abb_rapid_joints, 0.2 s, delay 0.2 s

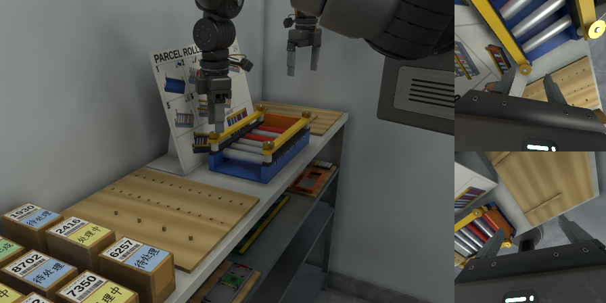R joints 114 23 -115 95 -73 20 160, 558 -201 1015, 1 0 -100, 0 -100 0, 110. L joints 112 27 -124 109 -62 11 -128, 505 217 948, 0 0 -100, -88 47 0, 58. Torso joints 731. Camera -162 825 1247, 66 -64 -38, -70 -72 0
T_ROB_R: MoveAbsJ [114.0,22.7,-115.4,94.6,-72.7,20.3,160.1], vmax, fine, tool0;
T_ROB_R: g_MoveTo 110.0;
T_ROB_L: MoveAbsJ [112.4,26.8,-123.7,109.4,-61.7,11.2,-128.2], vmax, fine, tool0;
T_ROB_L: g_MoveTo 57.6;
Set_torso [730.8];

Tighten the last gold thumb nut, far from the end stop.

T_ROB_R: MoveAbsJ [114.0,22.8,-115.4,94.6,-72.7,20.4,159.9], vmax, fine, tool0;
T_ROB_L: MoveAbsJ [122.5,36.7,-123.1,125.8,-65.2,13.5,-123.2], vmax, fine, tool0;
T_ROB_L: g_MoveTo 110.0;
Set_torso [729.8];
